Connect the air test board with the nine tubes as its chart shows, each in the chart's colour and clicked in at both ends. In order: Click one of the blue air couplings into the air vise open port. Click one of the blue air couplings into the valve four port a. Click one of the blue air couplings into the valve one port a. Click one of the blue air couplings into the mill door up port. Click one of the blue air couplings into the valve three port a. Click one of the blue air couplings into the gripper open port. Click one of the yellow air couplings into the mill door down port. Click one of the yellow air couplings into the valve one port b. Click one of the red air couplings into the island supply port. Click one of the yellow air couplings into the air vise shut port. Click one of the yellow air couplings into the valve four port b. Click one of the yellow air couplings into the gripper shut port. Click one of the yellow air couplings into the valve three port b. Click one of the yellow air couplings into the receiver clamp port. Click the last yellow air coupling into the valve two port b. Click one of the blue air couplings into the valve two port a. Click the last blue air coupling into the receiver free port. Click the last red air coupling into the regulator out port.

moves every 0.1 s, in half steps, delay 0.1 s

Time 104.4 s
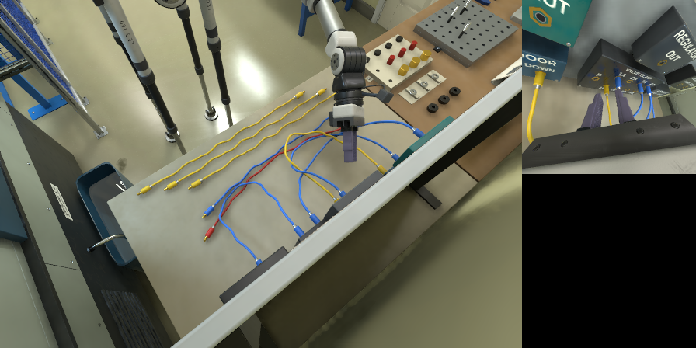C565 R556650328506553416447430452023e527616464

R486440527519490494500e498498513
R476440549525486493500
R481460570526482494500
R491478584527480489500
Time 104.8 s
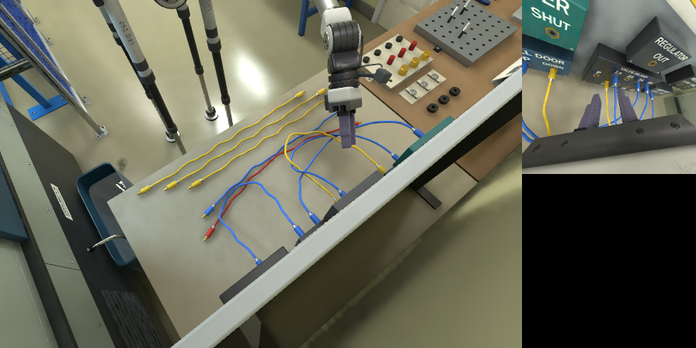C565 R552639335515564424449439439029e526612467

R507500598526478491500
R525518608526476491500
R534526612527474489500
R536526613525472486500
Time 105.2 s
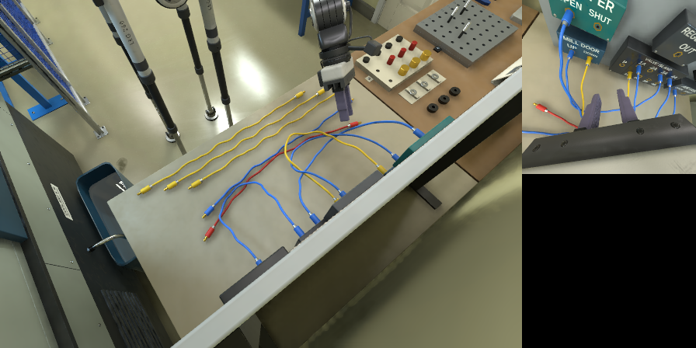C565 R555639356531574440456455422029e522598478

R534528609523470484500
R532536598523470484500
R527550580524470483500e495498511
R520568555523470482500e512524486
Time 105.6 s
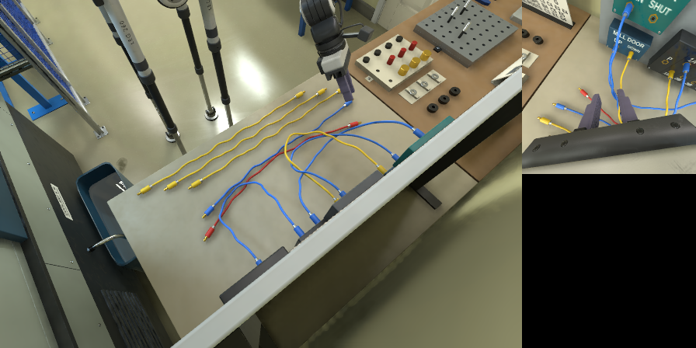C565 R562646377550578461470473408029e517590487

R513584534523470482500
R508596520523472482500e525512432
R508598510523474482500e528516422
R513598506520480485500e527532426
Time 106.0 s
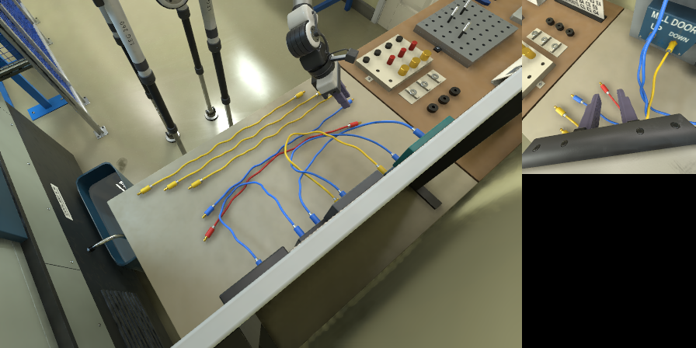C565 R565663384565574485487491401029e520593481

R519588501514486490500e523544436
R520568499506492495500
R514544498
R507520500
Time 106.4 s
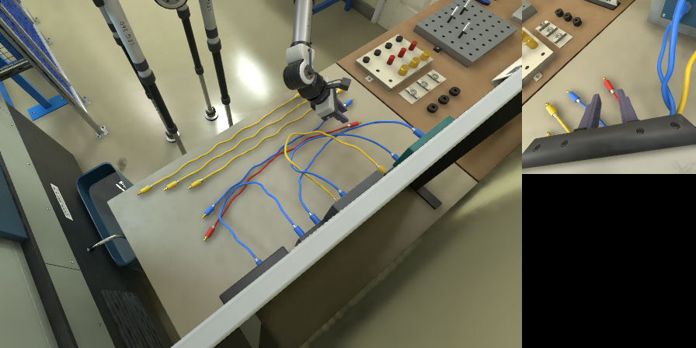C565 R568679384571571497496500400029e525601469

hold
hold
R516506499502494501500
R531514497500488500500
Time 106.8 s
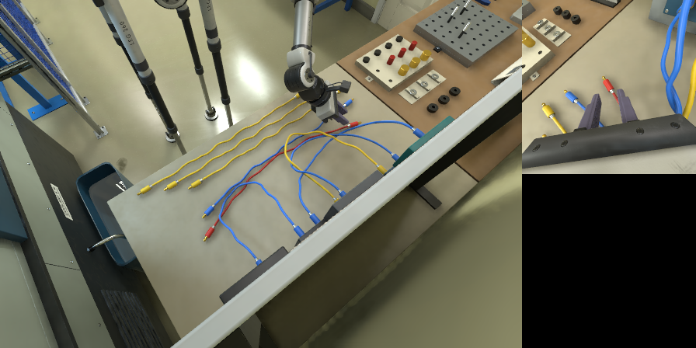C565 R569681384571571497496500400029e525603469

R541524497500486500500
R537530499500488500500
R529532501
R519528501
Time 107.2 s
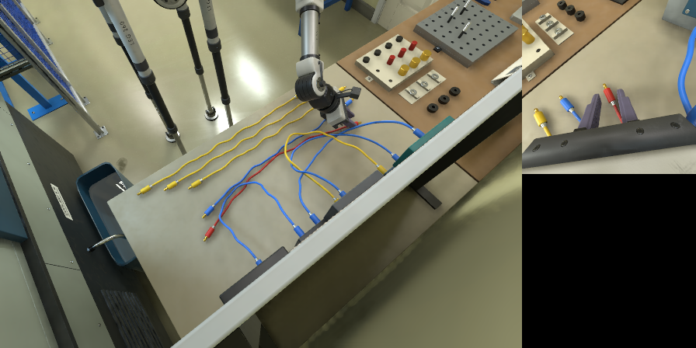C565 R577686384570571504505500400029e526607464

R510518500
hold
hold
R499500502500498500470
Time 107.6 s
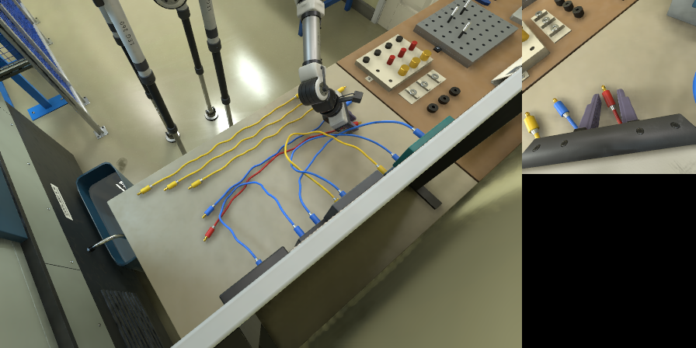C565 R579689384571571504505500400029e527610463

hold
R500500500500500500500
hold
hold
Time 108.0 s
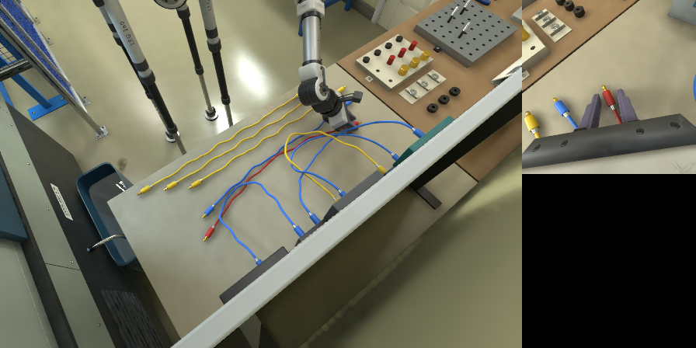C565 R579689384571571504506500400024e527610463

hold
hold
hold
R492480504
R480456511
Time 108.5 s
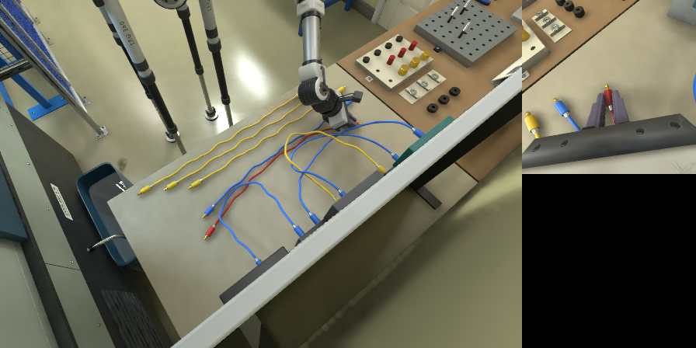C565 R578689384571571504506500400013e527610463

R464432521500502500500
R448424529500504500500e484436545
R428428537500506500500
R413438544500510500500
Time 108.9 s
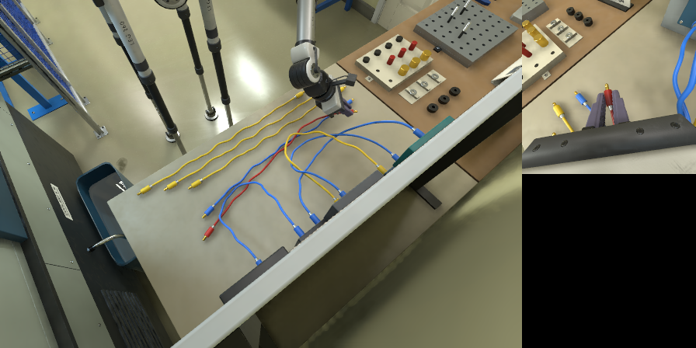C565 R570675389571571502504500400013e525601469

R400454545502514501500
R399464537502518501500e477476562
R417462496502526501500e487498542
R442458450500534500500
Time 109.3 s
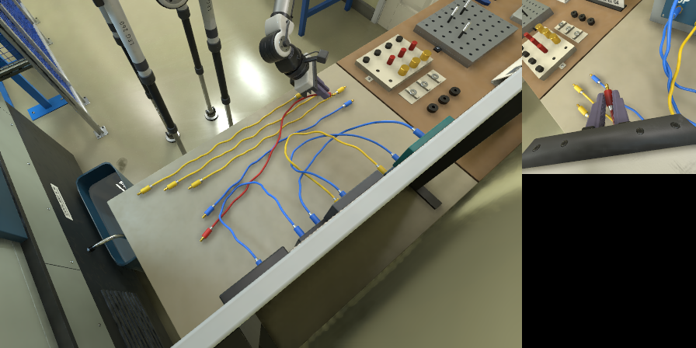C565 R550666397571571495492500400013e519592482

R478458409500538500500
R503462387500538500500
R516466379500538500500
R517468378499538502500
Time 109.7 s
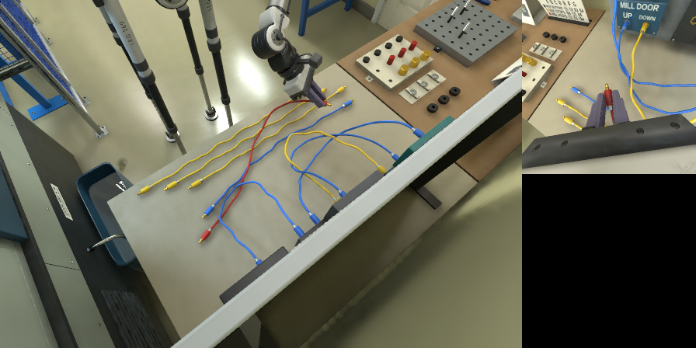C565 R546658378567571477467501406013e520591479

R516468379499536502500e511498439
R519466379498536499500e509498438
R519466382498536499500e508502440
R520470384498536499500e508510440
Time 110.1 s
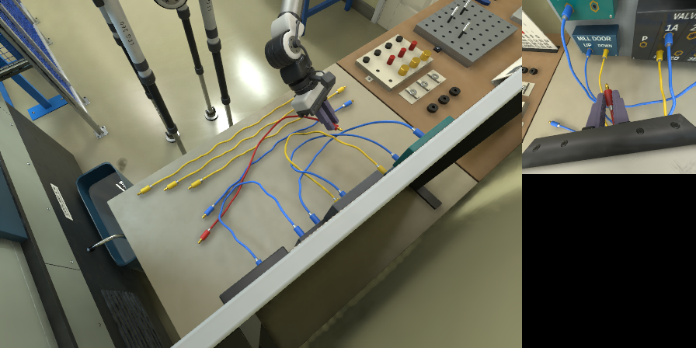C565 R550651353559571461444501417013e523591466

R520484384499536502500e509520435
R519504389500536500500e508530432
R522544413498530499500e510546444
R522576440498522499500
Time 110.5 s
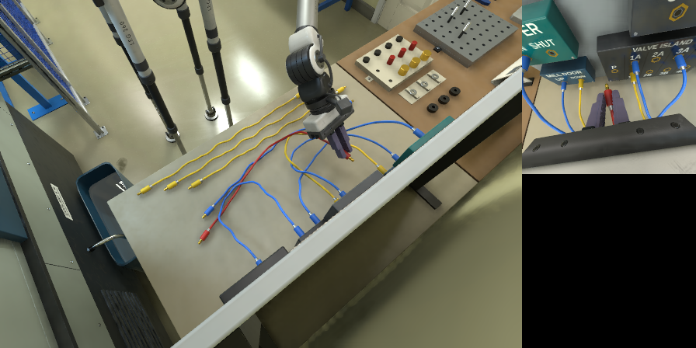C565 R554649330547571448425501433013e524594452

R522580464498512499500
R518562474500508500500
R517536480
R515516481
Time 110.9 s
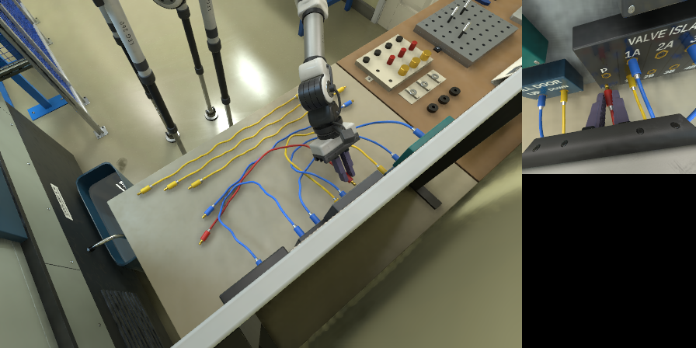C565 R558663323542571444420500440013e526604445

hold
hold
hold
hold
R501500498
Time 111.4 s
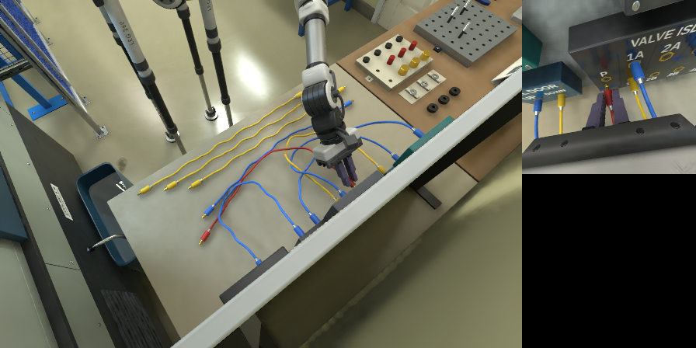C565 R559664321542571444420500440013e526606442

R502500497
R503498495
R505498493
R505498489
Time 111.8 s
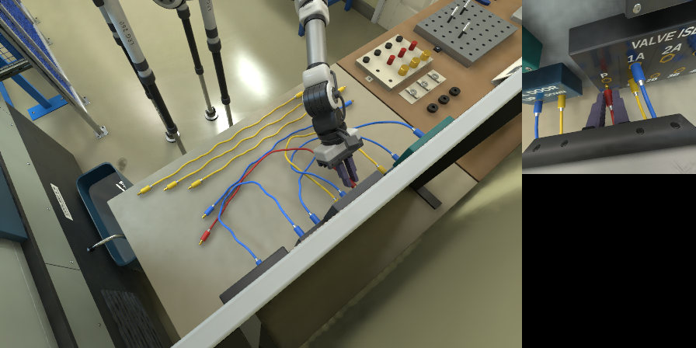C565 R560664320542571444420500440013e526606442

R505500489
R507500490
R508500491
R508500491
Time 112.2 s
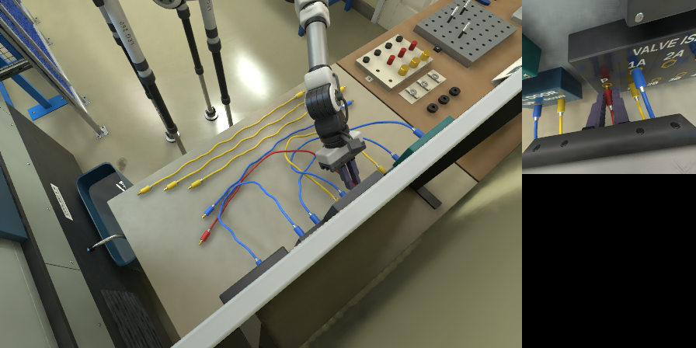C565 R561664318542571444420500440013e525607440

R508500491
R510500490
R510498490
R511498488
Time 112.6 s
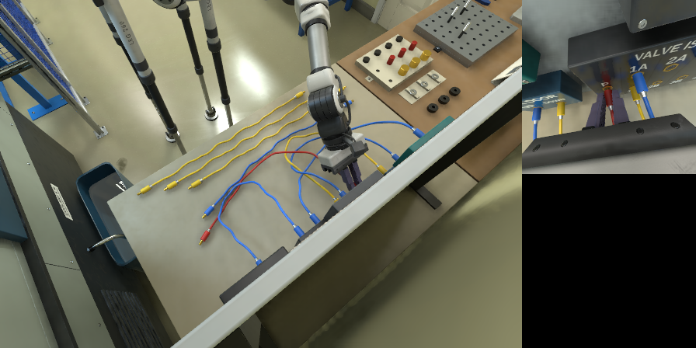C565 R562664317542572444420500440013e525607438

R513498485
R514498483
R513498485
hold
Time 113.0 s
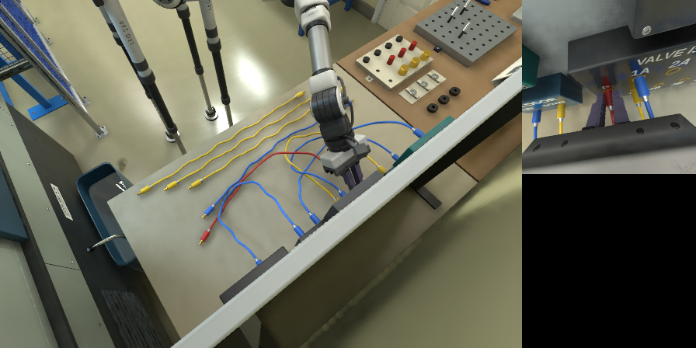C565 R563664316541572445420500440013e525608436

R508498489
R507498490
R505498493
R502498497
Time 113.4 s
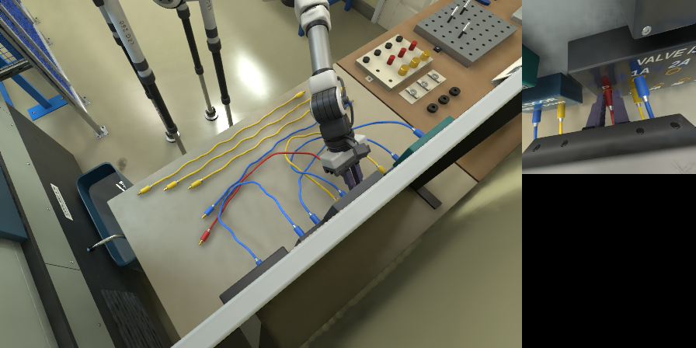C565 R563664316542572445420500440013e525608436

R501498498
hold
hold
R500498500
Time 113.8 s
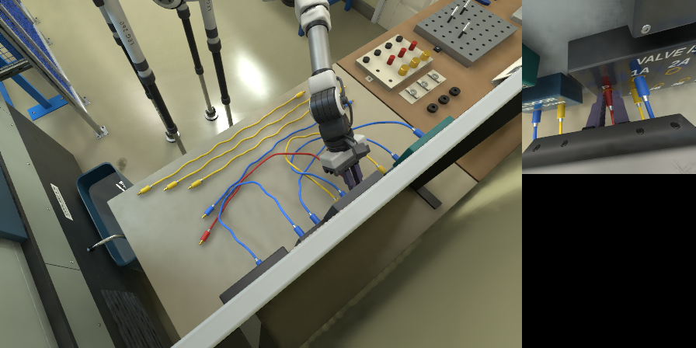C565 R563664316542571444420501440013e525608437

R499498502
hold
hold
R499498502499500502514
R499498502500500500511
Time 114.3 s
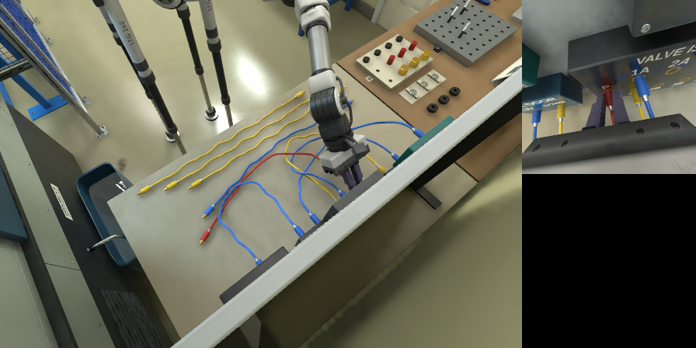C565 R563664316542571444420500440013e525608437

hold
hold
hold
hold
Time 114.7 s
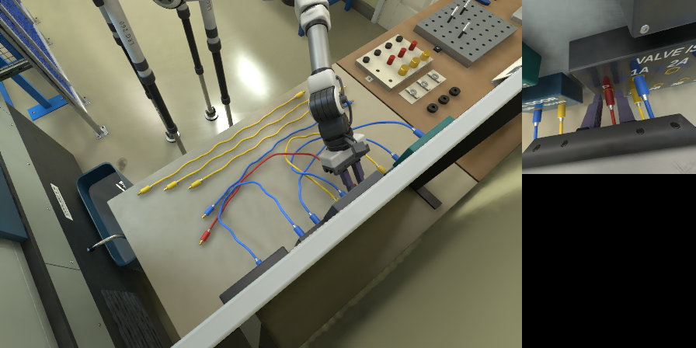C565 R563664316542571444420500440024e525608437

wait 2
R488484514
R475466532500504500505
R458450554500508500500e503458566
R440452565499514502500e501454583
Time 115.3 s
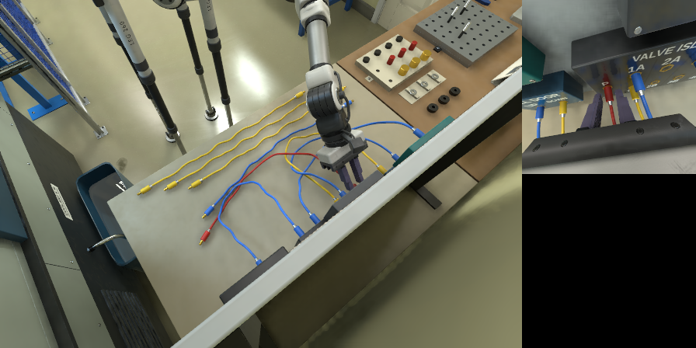C565 R560661319542571443419500441024e525605441

R417468552499522502500
R400488528500526500500
R389502495500528500500
R386510472500528500500
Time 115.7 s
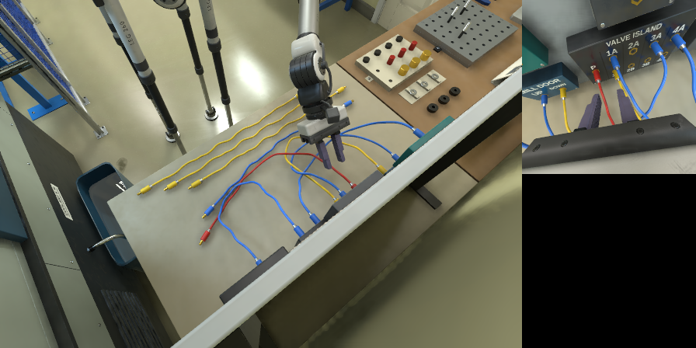C565 R545654329534570438412500452029e525598455

R381512461502528501500e500502466
R378514461502526501500e498502457
R378514461500526500500e498504454
R379514460500526500500e497508449
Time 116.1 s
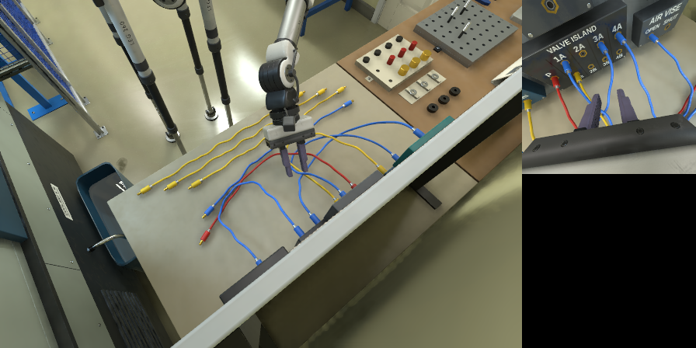C565 R521656323522571433405500470029e525599450

R380512458499526502500e494508445
R382514459499526502500
R385522462500526500500
R388530466500526500500
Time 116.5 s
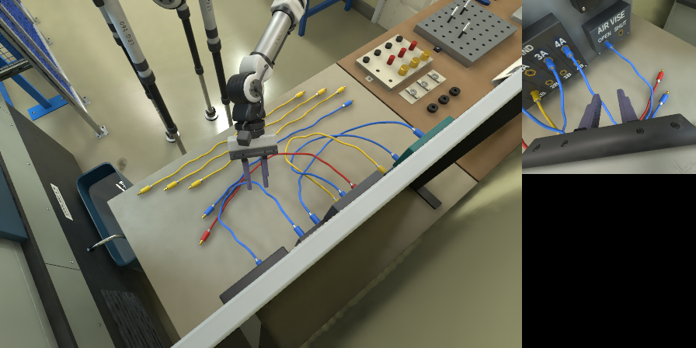C565 R496659314509570430401500488029e524601438

R391544468500526500500e487530438
R395554468500526500500e484536435
R408564468500522500500e481542436
R428568467500518500500e481546443
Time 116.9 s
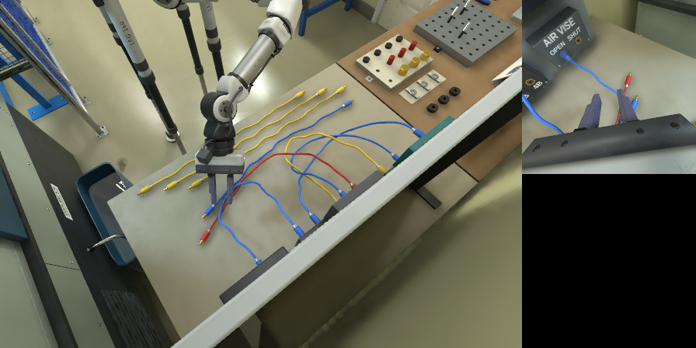C565 R474667308496571429400500506029e521607425

R459560471e484542457
R483546479499504502500
R497526491
hold
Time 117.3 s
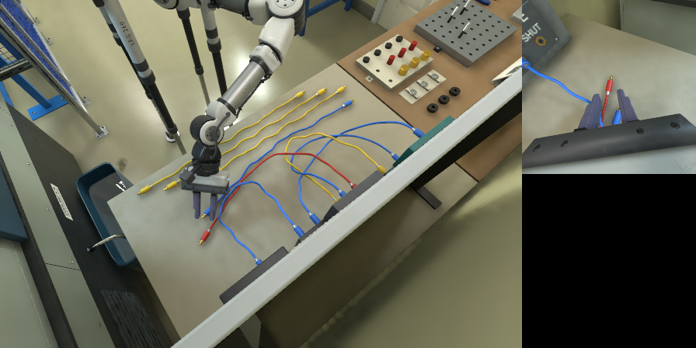C565 R464680302490571430401500514029e518615416

R502500501
hold
hold
hold
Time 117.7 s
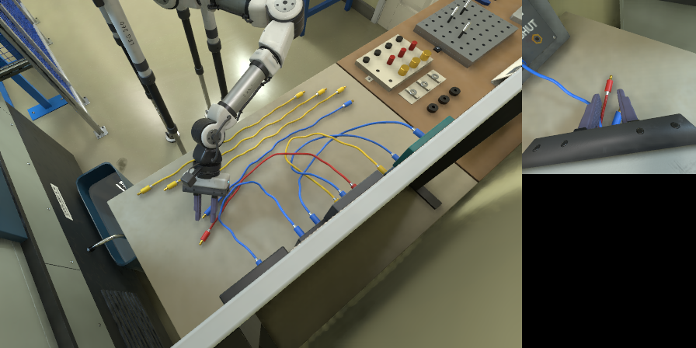C565 R464681301490570430401500514029e518617416

R494498477500508500500
R491500457500516500500
R493514451501516498500
R497532462500514500500
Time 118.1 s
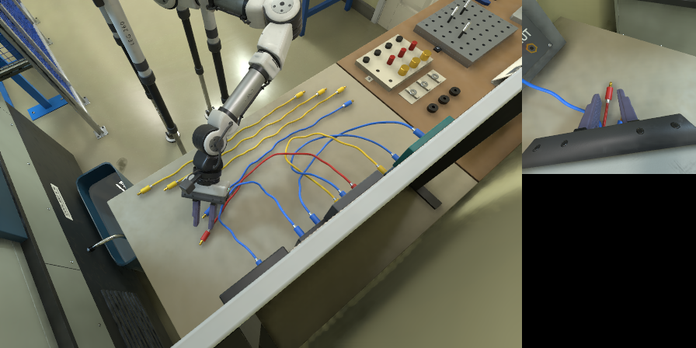C565 R463681296485570431402500521029e516615412

R499540480
R502540497500504500500
R500526503
hold
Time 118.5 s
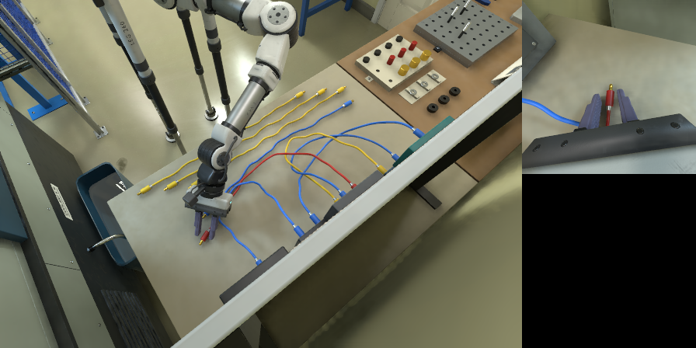C565 R463689292481571432403500526029e514618408

hold
R500500500500500500471
hold
hold
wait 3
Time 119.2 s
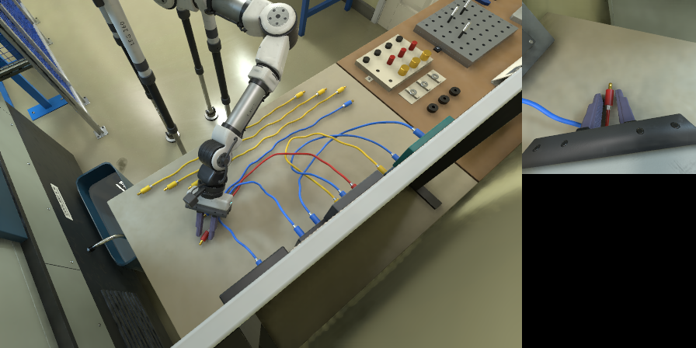C565 R463689292481571432404500526017e514619408

hold
hold
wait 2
R501480496500498500500e500482497
R498460486
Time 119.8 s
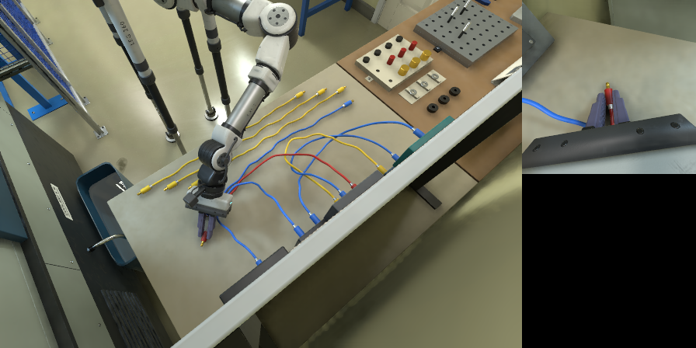C565 R463689292481571432404500526013e514619408

R489452453500496500500
R480462420500492500500
R477474396500488500500
R477486389498488499500
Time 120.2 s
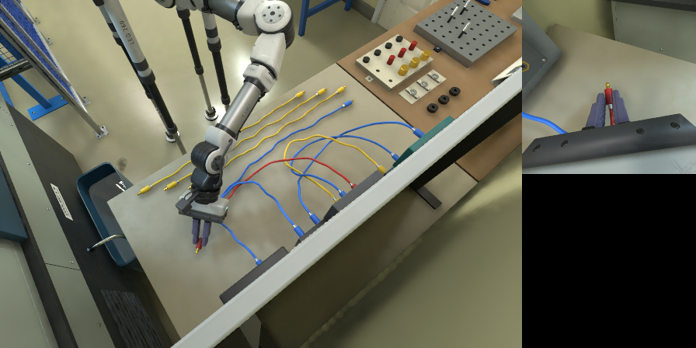C565 R461681284483571431403500523013e509615402

R480502396498488499500
R483520413498490499500
R489536446
R496542478500496500500
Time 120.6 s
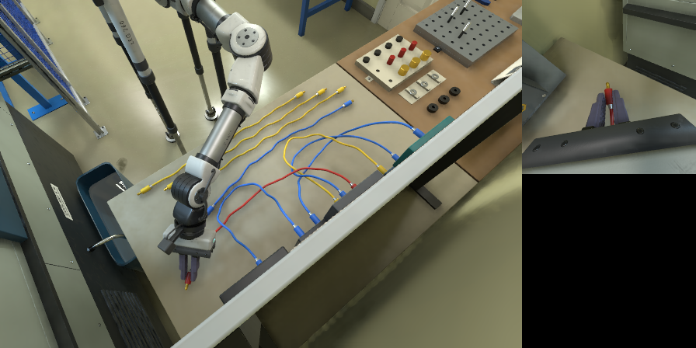C565 R456681263489571430401500516013e494619386

R501536498500498500500
R499524502
R500514500
hold
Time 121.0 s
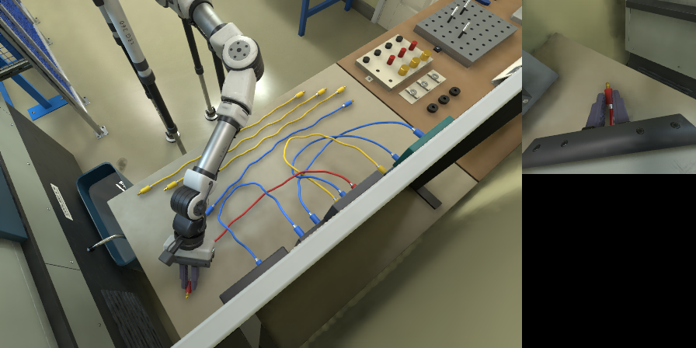C565 R456688260490571430401500514013e491623384

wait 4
R500500500500500500516
hold
R502500501
hold
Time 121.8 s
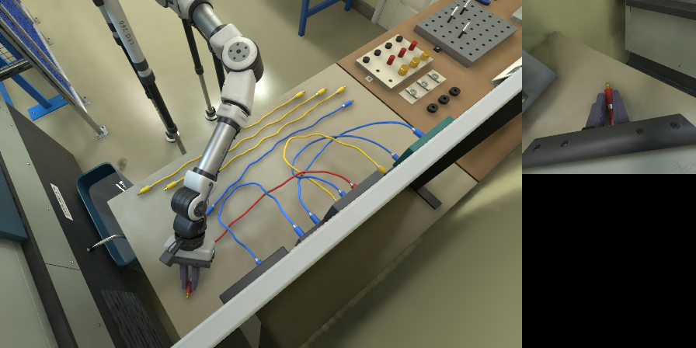C565 R456689260490571430401500514017e491624383

hold
hold
hold
hold
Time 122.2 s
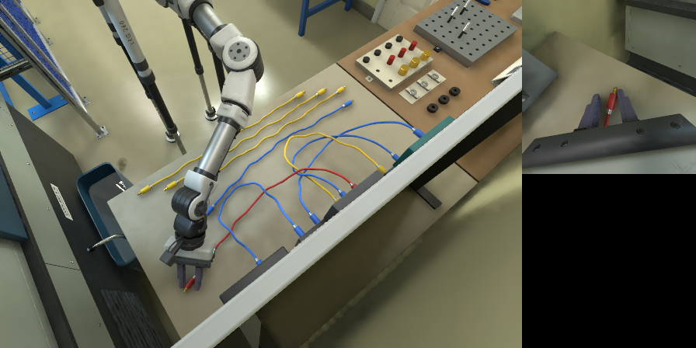C565 R456689260490571430401500514029e491624384

R499478504e507480505
R501458516500502500500e520468514
R503452548500508500500e547462538
R506466582500514500500e569466562
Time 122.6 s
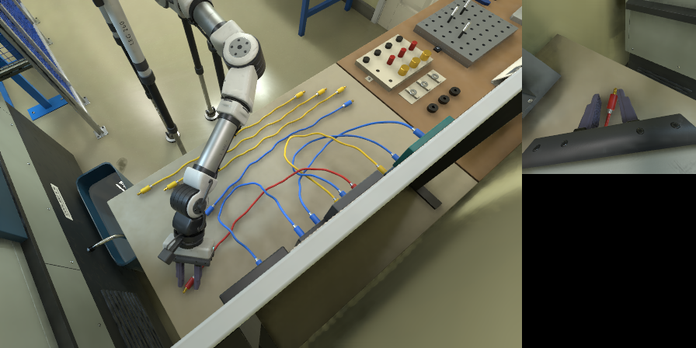C565 R456685261490571430401500515029e493620385

R509478606500520500500e579468579
R508488615500522500500e576474587
R506492617502522501500e568474588
R504490617502520501500e557472586
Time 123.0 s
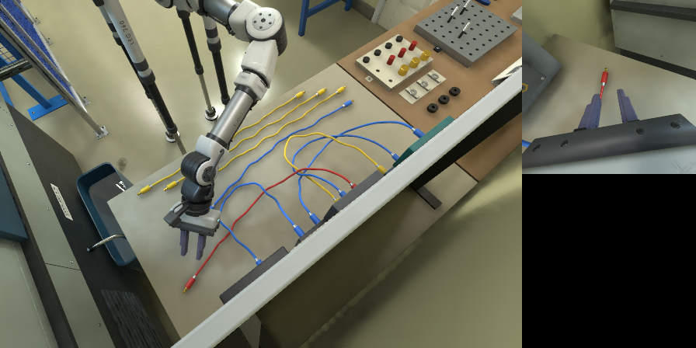C565 R457679281482570431404501526029e507614399

R504490617502520501500
R504490617500522500500
R507490619500522500500
R506490624502522501500
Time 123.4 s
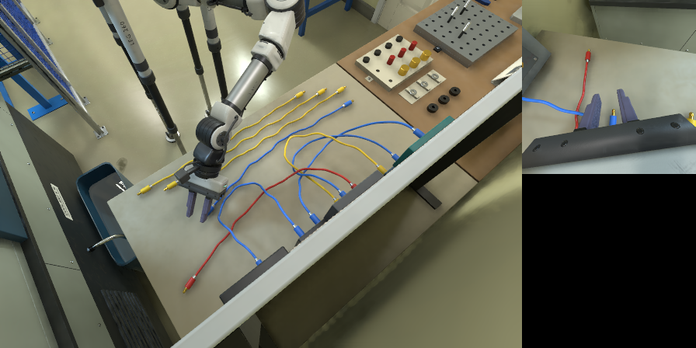C565 R459677305472570435408501540029e518609418

R506492624502522501500e527468602
R504494620502522501500e521470603
R502506606500520500500e514488588
R495518587500518500500e509504567
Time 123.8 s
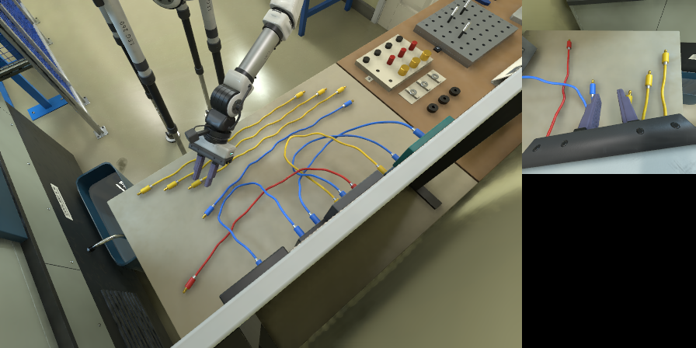C565 R460675329463571440415500553029e524603438

R490532546
R488536511
R490526493502502501500
R496510495
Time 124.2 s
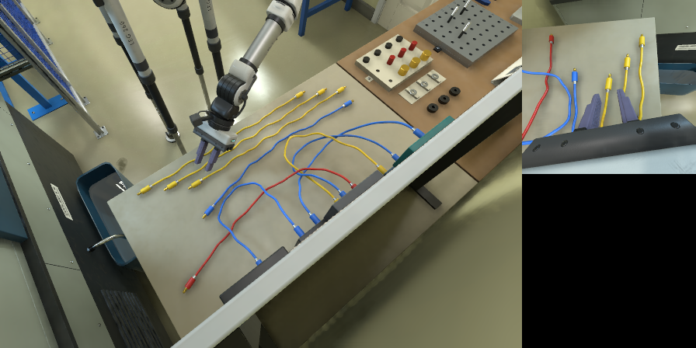C565 R459680340458571443419501559029e526605446

hold
hold
R491508484500502500500
R482514470500504500500
